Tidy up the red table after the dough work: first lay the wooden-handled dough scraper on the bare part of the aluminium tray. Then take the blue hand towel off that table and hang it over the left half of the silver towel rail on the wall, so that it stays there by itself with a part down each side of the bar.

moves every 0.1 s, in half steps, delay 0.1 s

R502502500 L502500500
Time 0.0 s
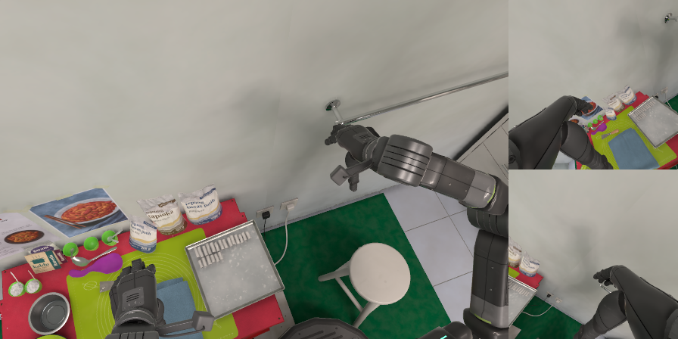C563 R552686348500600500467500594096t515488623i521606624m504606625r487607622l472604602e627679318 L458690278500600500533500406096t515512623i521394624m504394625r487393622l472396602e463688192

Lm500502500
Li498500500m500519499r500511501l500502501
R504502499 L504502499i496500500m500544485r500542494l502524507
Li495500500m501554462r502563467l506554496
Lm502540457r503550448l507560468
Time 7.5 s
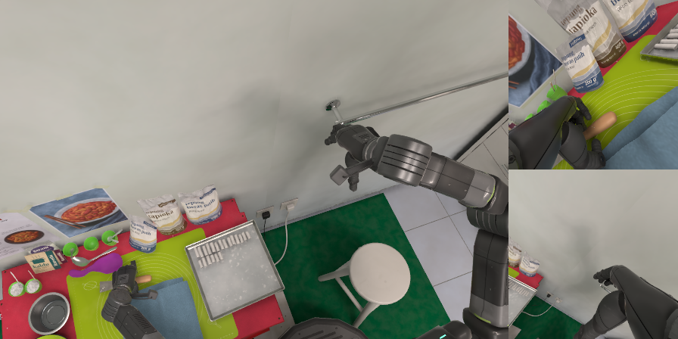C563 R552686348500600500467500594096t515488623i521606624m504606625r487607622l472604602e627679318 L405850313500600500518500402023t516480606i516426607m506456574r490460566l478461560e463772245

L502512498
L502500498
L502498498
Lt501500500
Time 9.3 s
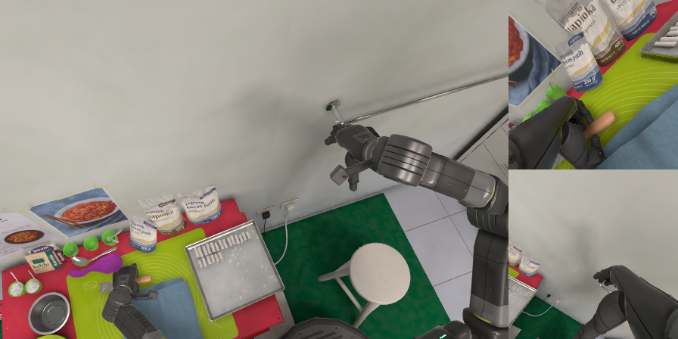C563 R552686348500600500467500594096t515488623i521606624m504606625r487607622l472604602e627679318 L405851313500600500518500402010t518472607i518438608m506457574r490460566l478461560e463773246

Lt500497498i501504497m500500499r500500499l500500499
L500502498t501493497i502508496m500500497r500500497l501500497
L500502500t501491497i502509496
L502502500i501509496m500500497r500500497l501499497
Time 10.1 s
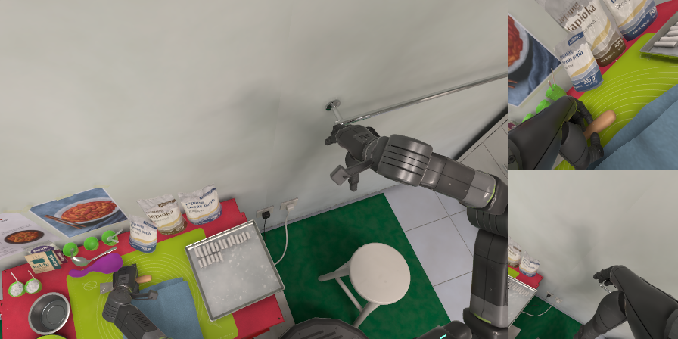C563 R552686348500600500467500594096t515488623i521606624m504606625r487607622l472604602e627679318 L405851313500600500518500402007t518469606i518439608m506456568r490460560l479461555e463772247

Lt500493497m500500497r500499497l500499498
hold
Li502510496m500500497l500499498
Lm500499498r499499499
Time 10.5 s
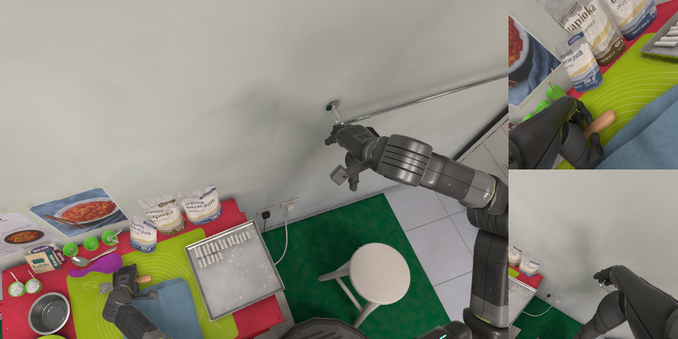C563 R552686348500600500467500594096t515488623i521606624m504606625r487607622l472604602e627679318 L405851313500600500518500402007t518469606i518439608m506456565r491459557l479460552e463772247

hold
hold
Lt500492497m500499499r500499499l500499499
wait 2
L500490500
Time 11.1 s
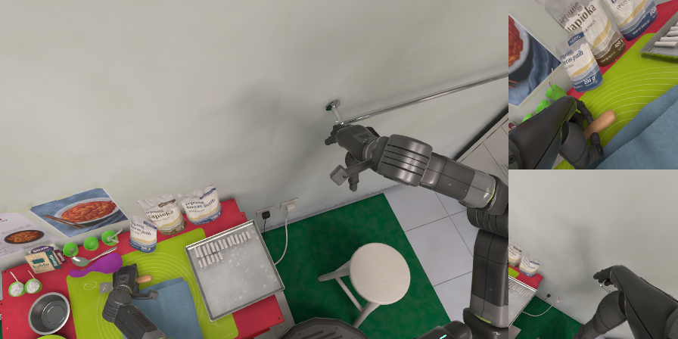C563 R552686348500600500467500594096t515488623i521606624m504606625r487607622l472604602e627679318 L405851313500600500518500402008t518469606i518439609m506455563r490458556l478458551e463772247

L500476498
L502454498
L509436497
L528426500500498500500
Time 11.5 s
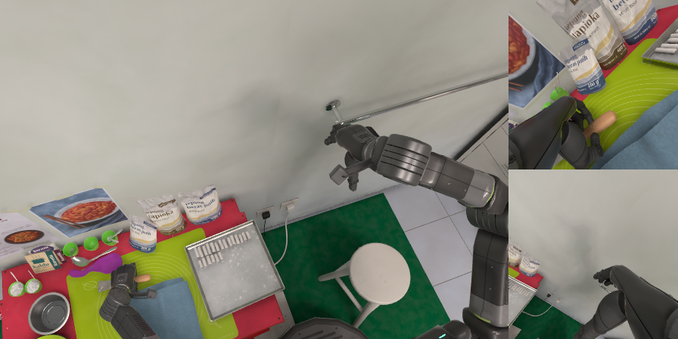C563 R552686348500600500467500594096t515488623i521606624m504606625r487607622l472604602e627679318 L405845313500600500518500402008t518469607i518439609m506455563r490458556l478458551e461773241

L552428502
L582450505500498500500
L606472508500496500500
L622492509500496498500
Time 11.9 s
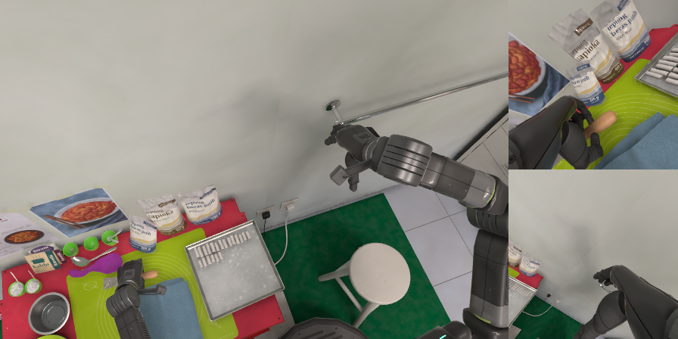C563 R552686348500600500467500594096t515488623i521606624m504606625r487607622l472604602e627679318 L417833314499600500520500402008t518469607i518439609m506455563r490458556l478458551e456769225

L624496509500496498500
L622498507500496498500
L620498506500496498500
L622498507500496498500
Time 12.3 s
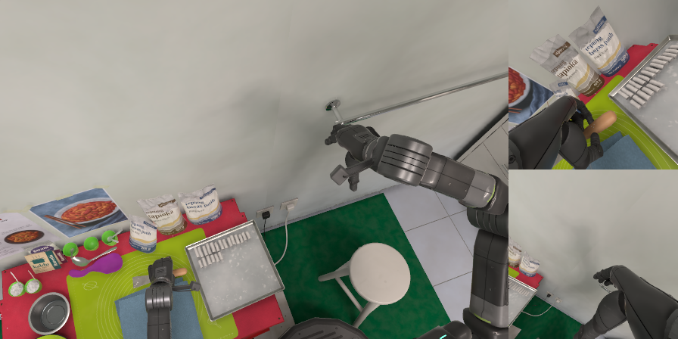C563 R552686348500600500467500594096t515488623i521606624m504606625r487607622l472604602e627679318 L441832316499600500522500403008t518469607i518439609m506455563r490458556l478458551e456769216

L620498508500496500500e512522502
L620500508500496500500
L620498508500496500500
L620500506500496498500
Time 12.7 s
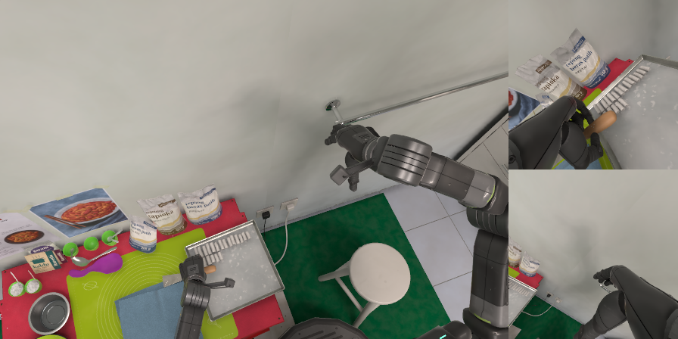C563 R552686348500600500467500594096t515488623i521606624m504606625r487607622l472604602e627679318 L468831317499600500525500403008t518469607i518439609m506455563r490458556l478458551e460776217

L620500506500496498500
L620504506500496500500
L618510506500496500500
L598534505500496500500
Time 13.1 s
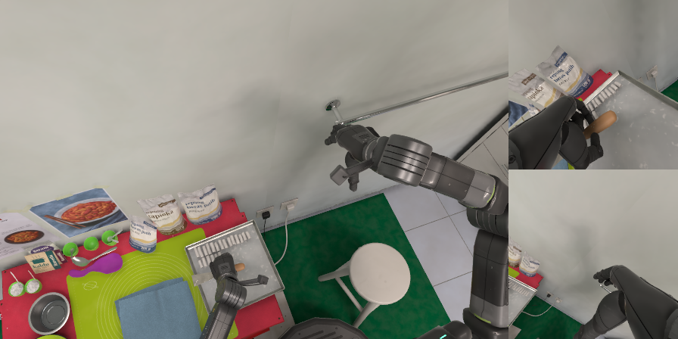C563 R552686348500600500467500594096t515488623i521606624m504606625r487607622l472604602e627679318 L489832319500600500528500404008t518469607i518439609m506455563r490458556l478458551e466784221

L576564504
L542576502
L518572501e522518501
L504554499
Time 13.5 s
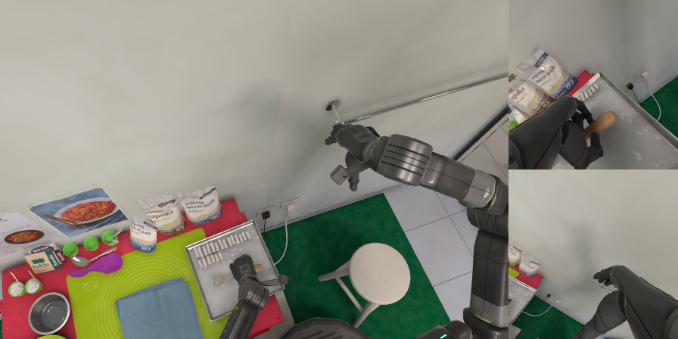C563 R552686348500600500467500594096t515488623i521606624m504606625r487607622l472604602e627679318 L502843320500600500529500404008t518469607i518439609m506455563r490458556l478458551e476794224

L500534498
L500518498
hold
hold
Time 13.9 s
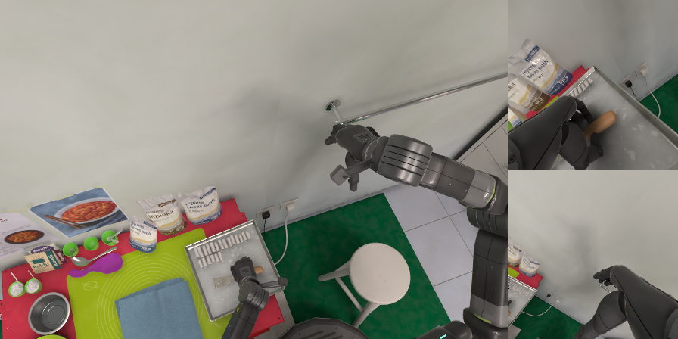C563 R552686348500600500467500594096t515488623i521606624m504606625r487607622l472604602e627679318 L503850320500600500529500404008t518469607i518439609m506455563r490458556l478458551e478795224

Lt500493497i501509496
Lt500497499i500504499
Lt500501500i501500500
Li500499500
Lt500502499i500499499
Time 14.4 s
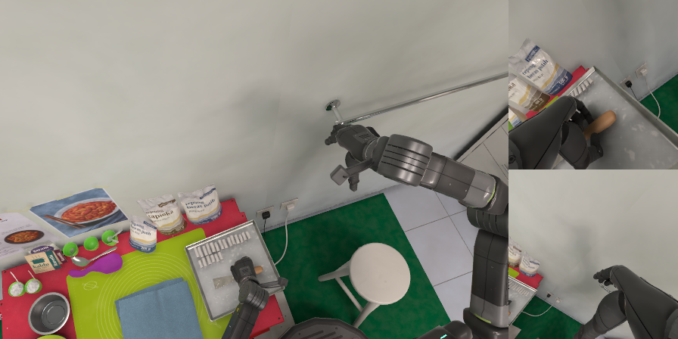C563 R552686348500600500467500594096t515488623i521606624m504606625r487607622l472604602e627679318 L503850320500600500529500404009t517470607i518437610m506455563r490458556l478458551e478795224

Lt500503500i500498499
Lt500505500i500495499m500500501
Lt499510500i499489499m500501505r500502503l500501501
Lt498510501i498489499m500501506r500502506l501502505
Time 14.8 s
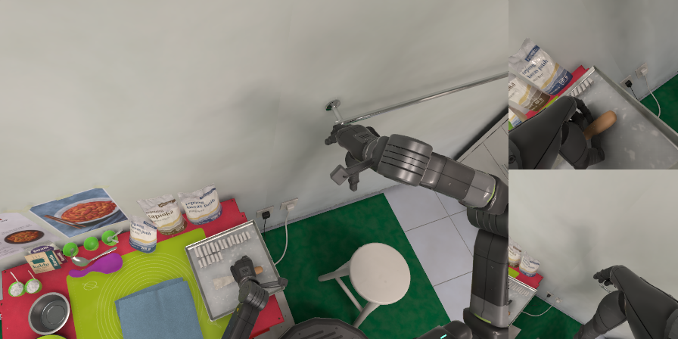C563 R552686348500600500467500594096t515488623i521606624m504606625r487607622l472604602e627679318 L503850320500600500529500404016t517475607i518433609m506455563r490458556l478458551e478795224

Lt499505500m500500506l500502504
Li499498500m500500506l501501506
Lm500501505r500500502
Lr500500502l501500504
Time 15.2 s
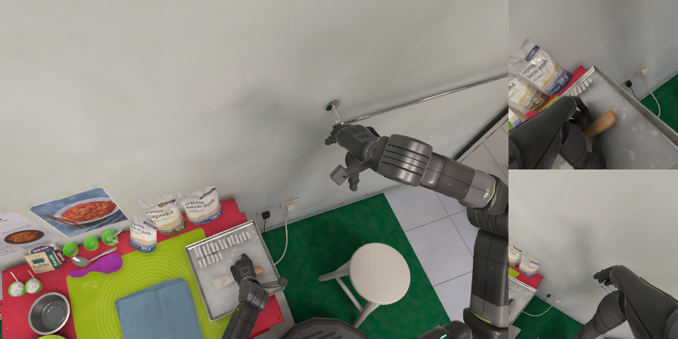C563 R552686348500600500467500594096t515488623i521606624m504606625r487607622l472604602e627679318 L503850320500600500529500404027t516482607i516424608m506456572r490460562l479461557e478795224

L502486500r500500502l500500502
L502468500m500500501r500500502
L500438500r500500502
L498418498
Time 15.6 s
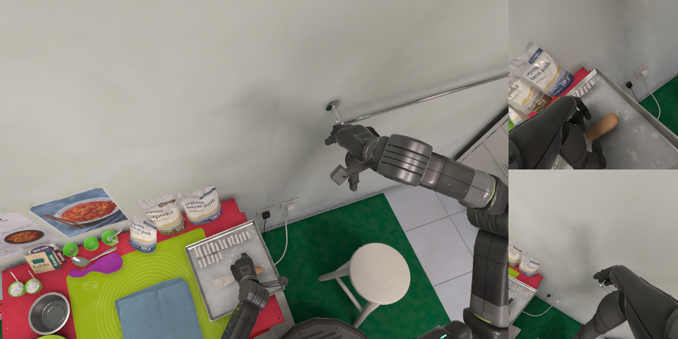C563 R552686348500600500467500594096t515488623i521606624m504606625r487607622l472604602e627679318 L503845320500600500529500404026t516482607i516425608m506457574r490460565l479461559e477795224

L488408498500494500500r500500501
L472416496498490500500
L460440494500478500500
L457466491500468500500
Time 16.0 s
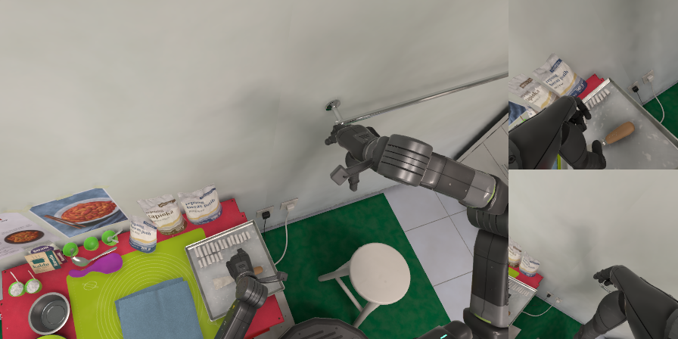C563 R552686348500600500467500594096t515488623i521606624m504606625r487607622l472604602e627679318 L499828319500600500534500406026t516482607i516425608m506457574r490460566l479461559e473791226

L451484490500462500500e496496501
L445492491500460502500e496496501
L439498491500460502500
L439500491500460500500
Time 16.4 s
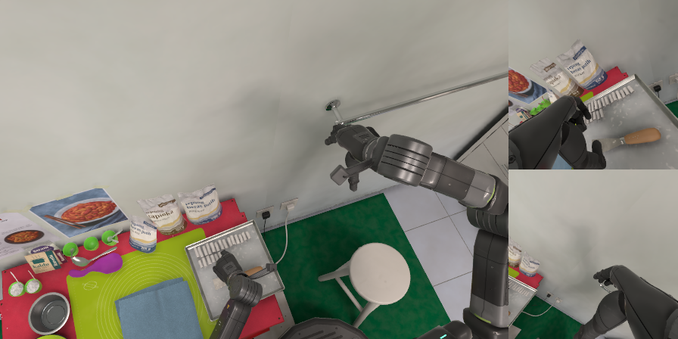C563 R552686348500600500467500594096t515488623i521606624m504606625r487607622l472604602e627679318 L488825318500600500558500418026t516482607i516425608m506457574r490460566l479461559e471790225

L437502490500460500500
L437502490500460500500
L437500490500460502500
L437500490500460502500
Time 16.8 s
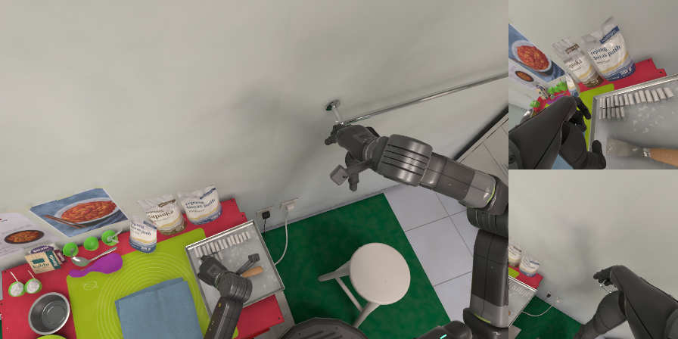C563 R552686348500600500467500594096t515488623i521606624m504606625r487607622l472604602e627679318 L475825316500600500578500437026t516482607i516425608m506457574r490460566l479461559e472790225

L439500491500460502500
L439500489500460500500
L439500489500460500500e498494516
L439500491500460500500
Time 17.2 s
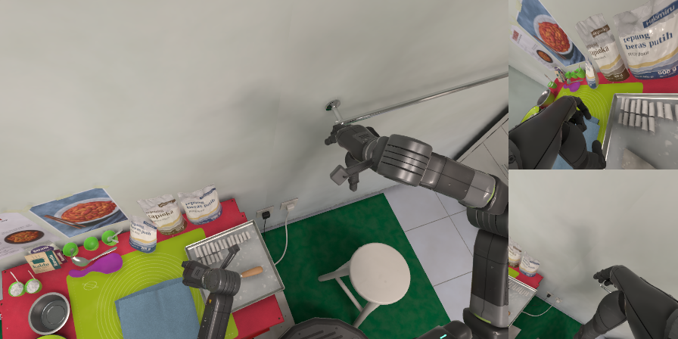C563 R552686348500600500467500594096t515488623i521606624m504606625r487607622l472604602e627679318 L461825314501600500594500465026t516482607i516425608m506457574r490460566l479461559e472790227

L437500490500460502500
L439500491500460502500
L439498491500462502500
L437500490500460500500
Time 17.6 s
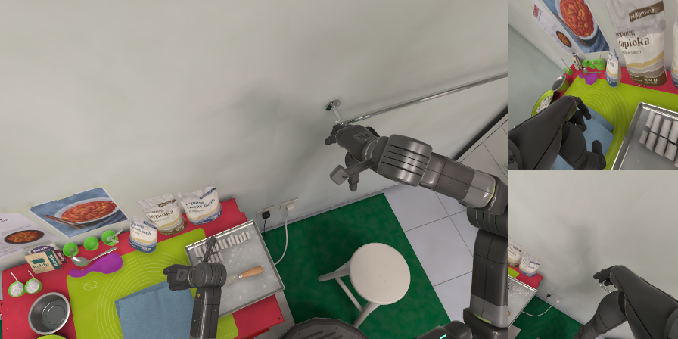C563 R552686348500600500467500594096t515488623i521606624m504606625r487607622l472604602e627679318 L449824312500600500599500489026t516482607i516425608m506457574r490460566l479461559e472790230

L439500491500460500500
L439500491500460502500
L443498491500464502500
L449500490500468500500
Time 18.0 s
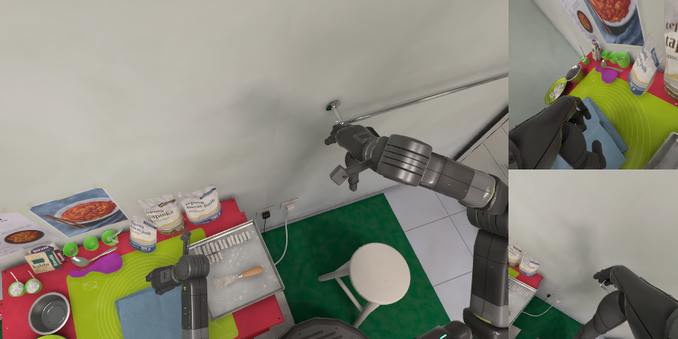C563 R552686348500600500467500594096t515488623i521606624m504606625r487607622l472604602e627679318 L435824310500600500598500519026t516482607i516425608m506457574r490460566l479461559e472788237

L461500492500474500500
L473500494500482502500
L486500498500490502500
hold
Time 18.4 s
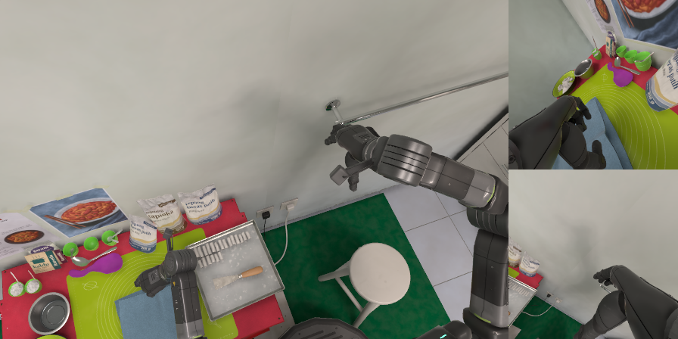C563 R552686348500600500467500594096t515488623i521606624m504606625r487607622l472604602e627679318 L428824309500600500594500533026t516482607i516425608m506457574r490460566l479461559e472786241

hold
L502500498
hold
Li500500501
Lt501503506i499495508
Lt503513514i498484515
